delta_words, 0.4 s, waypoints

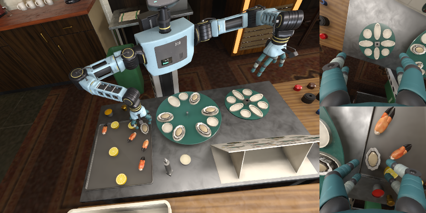R -214 737 504, 0 100 0, -94 0 -34, 57, tips 19 -37 130, 19 37 131, -19 36 131, -19 -36 131. L 450 552 640, 0 100 0, -92 0 -39, 112, tips 19 66 131, 19 -66 131, -19 -66 131, -19 66 131. Base. Camera 824, -12 77 63, 99 15 0

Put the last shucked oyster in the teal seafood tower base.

R right 1 down 7 away 1 tipaway 0 open 1t500499500i500500500m500501500r500499500 L away 1 B500500500
